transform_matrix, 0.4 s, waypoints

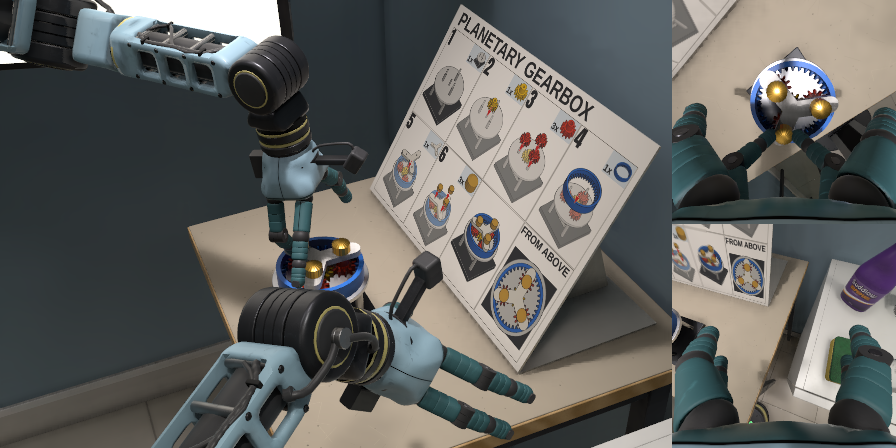R 474 -263 162, 72 15 -68, 21 -98 0, 112, tips 19 -74 127, 19 75 127, -19 74 127, -19 -74 127. L 483 47 108, 10 -9 -99, -72 -69 -1, 112, tips 19 92 115, 19 -83 121, -19 -15 131, -19 16 131. Base. Camera 142 -743 763, 34 73 -59, 88 -47 -7
right matrix: 0.667 0.206 0.716 0.474 0.141 -0.979 0.151 -0.263 0.731 0.000 -0.682 0.162; gripper: 0.112; thumb: 0.019 -0.074 0.127; index: 0.019 0.075 0.127; middle: -0.019 0.074 0.127; ring: -0.019 -0.074 0.127
left matrix: 0.683 -0.724 0.096 0.483 -0.718 -0.690 -0.091 0.047 0.133 -0.007 -0.991 0.108; gripper: 0.112; thumb: 0.019 0.092 0.115; index: 0.019 -0.083 0.121; middle: -0.019 -0.015 0.131; ring: -0.019 0.016 0.131
base: 0.000 0.000 0.000

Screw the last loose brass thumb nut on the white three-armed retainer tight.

right matrix: 0.667 0.206 0.716 0.474 0.141 -0.979 0.151 -0.263 0.732 0.000 -0.682 0.162; index: 0.019 0.074 0.128; middle: -0.019 0.074 0.128
left matrix: -0.032 -0.999 -0.005 0.470 -0.991 0.033 -0.132 0.042 0.132 0.001 -0.991 0.106; middle: -0.019 0.000 0.124; ring: -0.019 0.000 0.124
